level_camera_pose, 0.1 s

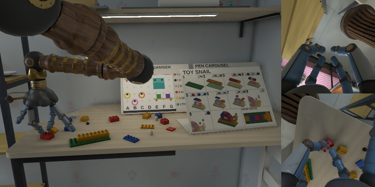R -414 330 803, 0 100 0, 32 0 95, 16, tips 0 -18 179, 146 0 157, 0 18 179, -142 0 162. L -801 79 756, 0 100 0, 99 0 -17, 30, tips 0 25 178, 25 0 178, 0 -25 178, -25 0 178. Camera 374, 0 23 97, 100 2 0
R396583451500600500532500595016t500500500i500500500m500500500r500500500 L300520439500600500599500483030t500500500i500500500m500500500r500500500

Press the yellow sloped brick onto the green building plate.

R397584451500600500532500595016t500501500m500499500r496500496
